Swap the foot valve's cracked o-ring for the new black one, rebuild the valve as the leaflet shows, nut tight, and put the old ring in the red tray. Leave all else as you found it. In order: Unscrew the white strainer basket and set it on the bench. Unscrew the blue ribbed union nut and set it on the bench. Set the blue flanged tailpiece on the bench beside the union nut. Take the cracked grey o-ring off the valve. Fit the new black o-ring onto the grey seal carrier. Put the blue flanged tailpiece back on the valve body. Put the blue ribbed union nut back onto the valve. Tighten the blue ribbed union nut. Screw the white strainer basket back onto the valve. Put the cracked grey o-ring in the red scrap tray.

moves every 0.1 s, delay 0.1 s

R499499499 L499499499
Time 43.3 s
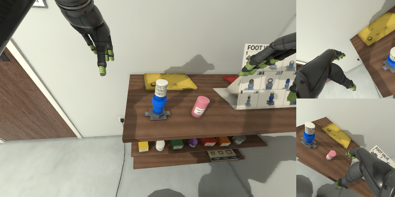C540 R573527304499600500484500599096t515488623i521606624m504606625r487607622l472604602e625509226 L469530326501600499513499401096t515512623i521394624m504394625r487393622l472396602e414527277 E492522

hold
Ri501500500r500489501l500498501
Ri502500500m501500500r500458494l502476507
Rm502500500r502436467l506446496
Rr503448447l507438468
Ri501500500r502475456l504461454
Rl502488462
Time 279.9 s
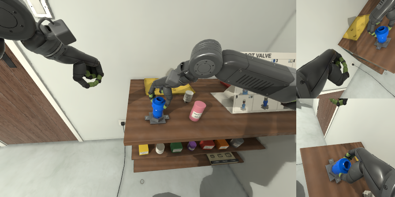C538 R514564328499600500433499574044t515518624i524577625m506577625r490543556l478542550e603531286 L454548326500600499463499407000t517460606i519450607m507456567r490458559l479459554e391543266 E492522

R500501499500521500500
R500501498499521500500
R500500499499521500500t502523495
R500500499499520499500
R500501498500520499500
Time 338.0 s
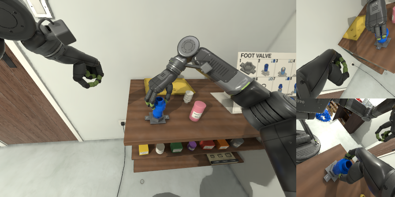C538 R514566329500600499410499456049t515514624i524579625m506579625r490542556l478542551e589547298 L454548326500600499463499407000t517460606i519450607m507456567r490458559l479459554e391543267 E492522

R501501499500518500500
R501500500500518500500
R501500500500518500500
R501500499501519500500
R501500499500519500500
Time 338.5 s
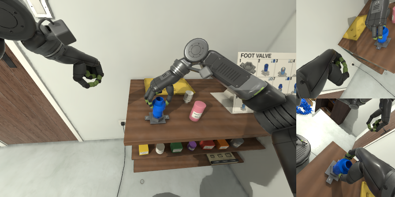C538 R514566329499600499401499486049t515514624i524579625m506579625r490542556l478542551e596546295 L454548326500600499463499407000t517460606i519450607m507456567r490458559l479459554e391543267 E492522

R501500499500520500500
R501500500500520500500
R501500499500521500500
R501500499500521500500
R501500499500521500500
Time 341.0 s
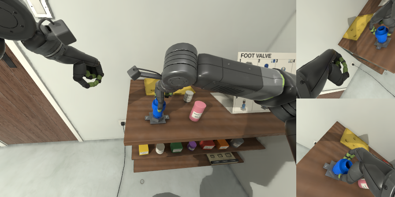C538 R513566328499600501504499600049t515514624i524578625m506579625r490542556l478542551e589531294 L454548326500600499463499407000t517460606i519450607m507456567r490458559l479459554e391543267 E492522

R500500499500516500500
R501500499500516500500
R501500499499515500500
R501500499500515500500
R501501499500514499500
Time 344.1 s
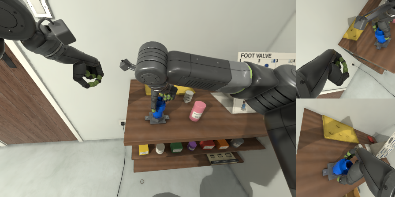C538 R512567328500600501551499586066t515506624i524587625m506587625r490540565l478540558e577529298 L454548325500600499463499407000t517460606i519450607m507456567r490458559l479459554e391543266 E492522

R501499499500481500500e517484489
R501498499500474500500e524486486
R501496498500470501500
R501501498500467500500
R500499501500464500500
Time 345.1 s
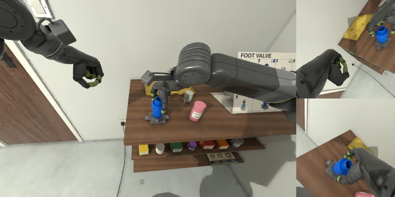C538 R513566327499600500449500586066t515506624i524587625m506587625r490540566l479539560e601536289 L454548326500600499463499407000t517460606i519450607m507456567r490458559l479459554e391543267 E492522

R501500500500457500500
R500499500500456500500
R500499499500456500500e495514506
R500499499501457501500
R500499499501457501500
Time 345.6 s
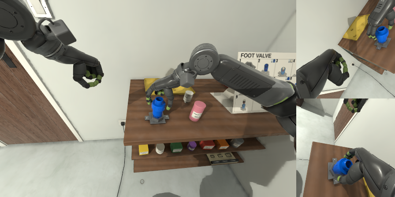C538 R514567328500600499404500529066t515506624i524587625m506587625r490540566l479539560e601544291 L454549326500600499463499407000t517460606i519450607m507456567r490458559l479459554e391543266 E492522

R500500499500459500500
R500499499500459500500
R499499499500461500500e471502516
R499499499500463500500e471495514
R500499499501466499500
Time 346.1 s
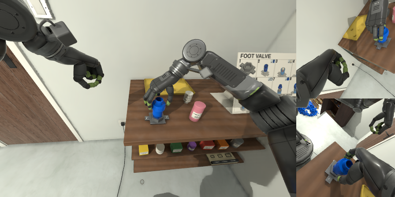C538 R514566329499600499408499460066t515506624i524587625m506587625r490540566l479539560e589546298 L454548325500600499463499407000t517460606i519450607m507456567r490458559l479459554e391543266 E492522

R501498499501468500500
R501499499500471500500
R500499499500475500500e473496507
R500499499500484499500
hold
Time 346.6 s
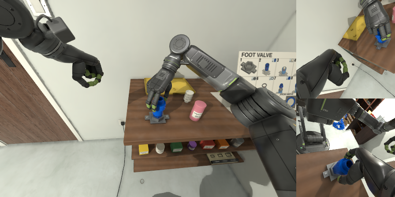C538 R513567329499600499439499421066t515506624i524587625m506587625r490540566l479539560e577545301 L454549326500600499463499407000t517460606i519450607m507456567r490458559l479459554e391543266 E492522

hold
hold
hold
R500497499t500503500i500498500m500499500
R500496499t500512500i500494500m500495500r500500498l500501498
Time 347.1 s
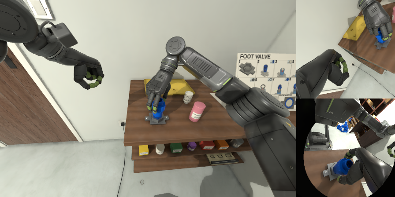C538 R514567330500600499441499419066t515506624i524587625m506587625r490540566l479539560e576546302 L454549326500600499463499407000t517460606i519450607m507456567r490458559l479459554e391543266 E492522

Rt500506500r499500500l500501500
Rt500505500i500495500m500495500
Rt500498500i500495500m500495500r500500501l500500501
Ri500499500m500495500
Rt500506500i500497500m500498500
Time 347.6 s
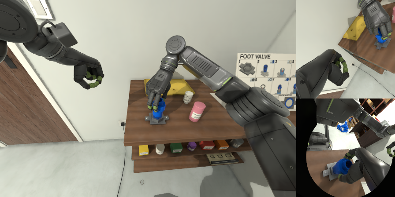C538 R513567330500600499441499419054t515512624i524581625m506581625r490540566l478540560e576545302 L454549326500600499463499407000t517460606i519450607m507456567r490458559l479459554e391543266 E492522

Rt501525496i499491499m500492498r500500498l501500498
Rt503539490i498482497m500485496r500500497
Rt504542487i498479496m499480494l501500497
Rt504542486i498476495m499478493r500500497
R500499498500502500500m499477493r500500497l500500498
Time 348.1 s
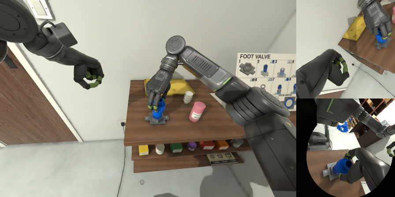C538 R513567330500600499441499419049t515516624i524580625m506580625r490540563l479540557e576545302 L454549326500600499463499407000t517460606i519450607m507456567r490458559l479459554e391543266 E492522

R500500498500506500500i498476495l500500498
R500500498500510501500r500500497l500500498
R500501499500512501500
R501501499500514500500r500501497l500501498
R500500499500514500500
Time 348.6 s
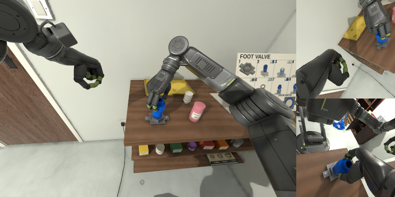C538 R513567330500600499431499428049t515515624i524579625m505579625r490540560l479540554e581546301 L454549326500600499463499407000t517460606i519450607m507456567r490458559l479459554e391543267 E492522

R500500499500515500500
R500500499500515500500m501479494r499501498l500501498
R501501499500516500500
R500500499500516500500
R500500499500517501500r500501499
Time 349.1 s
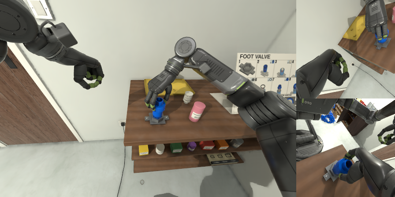C538 R514567330500600499414500449049t515515624i524579625m506580625r490542557l478541552e587547299 L454549326500600499463499407000t517460606i519450607m507456567r490458559l479459554e391543267 E492522

R500501499500517501500
R501500499500518500500
R500500499500518500500
R500500499500519500500
R500500499500520500500t506543485r500501500
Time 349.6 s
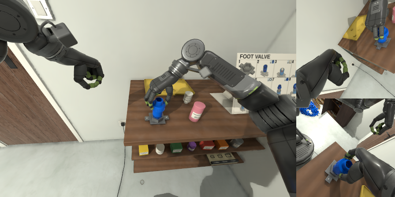C538 R514567329500600499403499476049t514515624i525579625m507580625r490542556l478541551e594547296 L454549326500600499463499407000t517460606i519450607m507456567r490458559l479459554e391543267 E492522

R500500499500520500500
R500500499500520500500
R500500500500520500500t508543485
R500500500501521500500
R500500500501521500500
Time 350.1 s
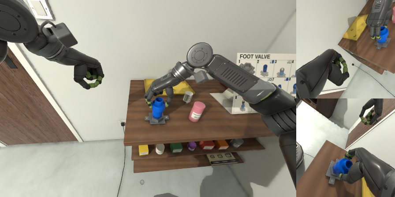C538 R514567329499600499401499510049t513515624i525579625m507580625r490543556l478541551e600546292 L454549326500600499463499407000t517460606i519450607m507456567r490458559l479459554e391543267 E492522

R500500499500521500500
R500500499500521500500
R500500500500522500500
R500500500500519500500t510543485i496477495
R500500500500514500500
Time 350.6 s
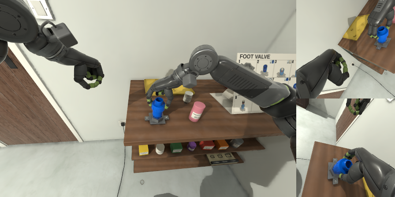C538 R513567328499600499410499544049t512515624i525579625m507580625r490543556l478541551e603544290 L454549326500600499463499407000t517460606i519450607m507456567r490458559l479459554e391543267 E492522

R501500500500510500500
R501500500501509500500t512543485m498478493
R501500500501508500500
R500499499500497500500
hold
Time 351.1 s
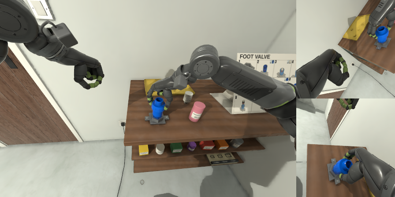C538 R513567328498600500417499556049t512515624i525579625m506580625r490543556l478541551e603543290 L454549326500600499463499407000t517460606i519450607m507456567r490458559l479459554e391543267 E492522

hold
hold
hold
R500499499500503500500
R500499499500504500500
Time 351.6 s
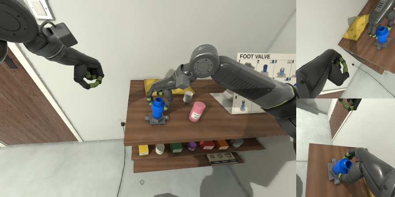C538 R513567328499600499414499552049t515515624i525579625m506579625r490543556l478541551e603543290 L454549326500600499463499407000t517460606i519450607m507456567r490458559l479459554e391543267 E492522

R500499499500505500500
R500499499500505500500t511543485i496477495
R500499499500505500500
R500499499500505500500
R500499500500505500500
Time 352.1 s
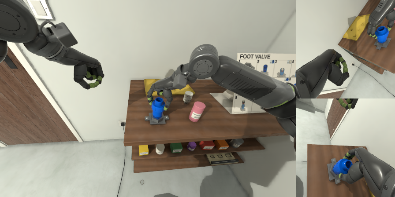C538 R513567328499600499418500557049t514515624i524579625m506579625r490543556l478541551e603543290 L454549326500600499463499407000t517460606i519450607m507456567r490458559l479459554e391543267 E492522

R500499500501505500500
hold
R500499499500504500500
hold
R500499499500503500500
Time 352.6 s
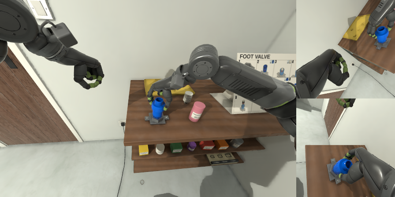C538 R513567328499600499420500560049t514515624i524579625m506579625r490543556l478541551e603542290 L454549326500600499463499407000t517460606i519450607m507456567r490458559l479459554e391543267 E492522

R500499499500503500500
hold
R500499499500503500500
Rt513544485
R500499500501503500500
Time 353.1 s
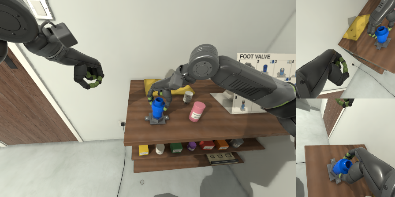C538 R513567328499600499421500562049t514515624i524579625m506579625r490543556l478541551e603542290 L454549326500600499463499407000t517460606i519450607m507456567r490458559l479459554e391543267 E492522

R500499500501503500500
R500499500500504500500
hold
R500499500500503500500
hold
